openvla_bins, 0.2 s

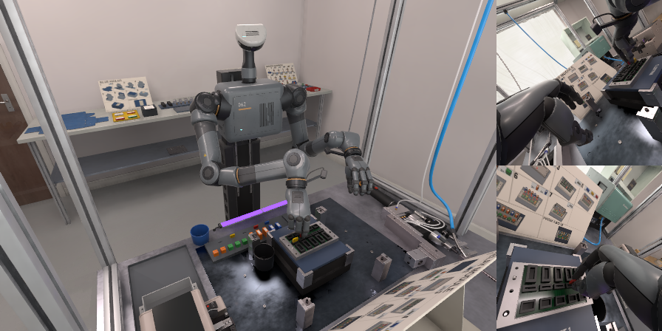R 165 207 789, 4 90 43, -12 44 -89, 0, tips 16 41 123, 24 55 124, 6 45 63, -14 42 56. L 392 92 933, 0 100 0, 2 0 100, 55, tips 17 -11 124, 27 -82 125, 6 -83 125, -16 -84 121. Base. Camera 692, -3 -88 -47

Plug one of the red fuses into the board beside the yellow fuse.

128 131 130 118 133 126 0 128 128 128 128 128 128 128 128 128 128 128 128 128 128 128 128 128 128 147 128 128 128 128 128 128 128 128 128 128 128 128 128 128 128
